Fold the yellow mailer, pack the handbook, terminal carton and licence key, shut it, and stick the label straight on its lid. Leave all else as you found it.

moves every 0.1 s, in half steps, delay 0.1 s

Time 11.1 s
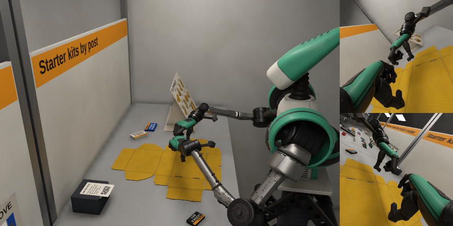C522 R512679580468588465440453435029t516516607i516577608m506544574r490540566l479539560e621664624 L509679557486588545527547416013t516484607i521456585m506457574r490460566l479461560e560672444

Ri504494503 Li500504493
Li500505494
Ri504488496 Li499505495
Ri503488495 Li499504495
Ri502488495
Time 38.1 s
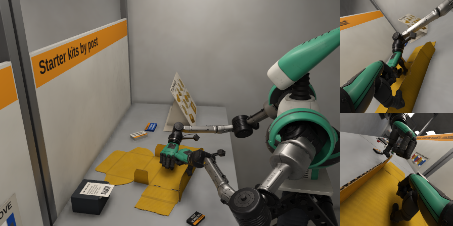C522 R499701550488593464476462411007t511517606i520535572m506544574r490540566l479539560e590667601 L514683532482592535538539416008t516484607i520465572m506457574r490460566l479461560e553637413

L508482451500530496500
L505486453501530497500
L504494456503532498500
L503498459504532500500e525508483
L504498460504532500500e522518489
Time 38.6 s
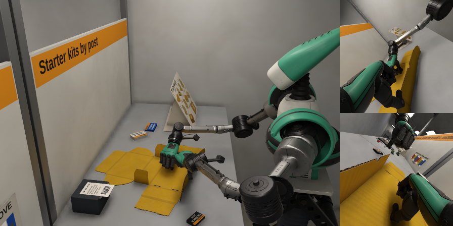C522 R499701550488593464476462411007t511517606i520535572m506544574r490540566l479539560e590667601 L516680520493592538515539409008t516484607i520465572m506457574r490460566l479461560e558629406

L503498459504532500500e518518492
L502498460504534500500e511514496
L500500469504526500500
L499500487
hold
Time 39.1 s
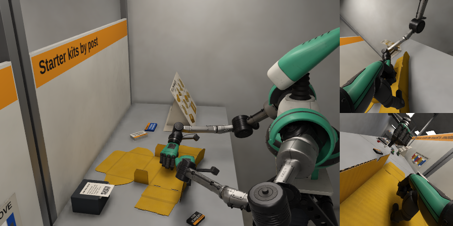C522 R499701550488593464476462411007t511517606i520535572m506544574r490540566l479539560e590667601 L518679511502590543492543410008t516484607i520465572m506457574r490460566l479461560e561631404

L498502501499500498500
hold
R503520498 L499502505499494498500
R502506499 L501504521497478499500
R500494500492502498500 L503504533496466500500
R496490500493504500500 L504500535497464499500
